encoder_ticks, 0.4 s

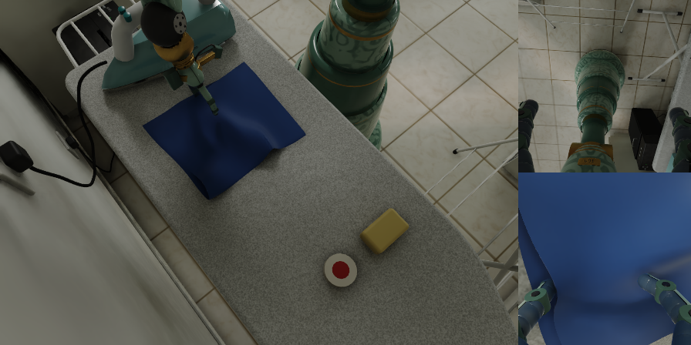R joints 83 135 -131 100 -60 30 119, 37 -486 903, 36 6 -93, 93 -3 36, 53, tips 0 -37 96, 0 27 97. L joints 110 13 -78 88 -72 106 -11, 357 -26 1234, 0 0 -100, 0 -100 0, 83, tips 0 50 96, 0 -49 97. Torso joints 474. Camera 383 -651 1533, -27 23 -94, 63 77 1
2989,3579,556,3191,1363,2384,3405,53,0,-37,96,0,27,97,3302,2198,1163,3045,1224,3259,1922,83,0,50,96,0,-49,97,474

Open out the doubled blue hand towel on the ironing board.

2993,3581,554,3192,1363,2383,3401,43,0,-27,96,0,28,97,3302,2200,1163,3046,1224,3259,1922,83,0,50,96,0,-49,97,474
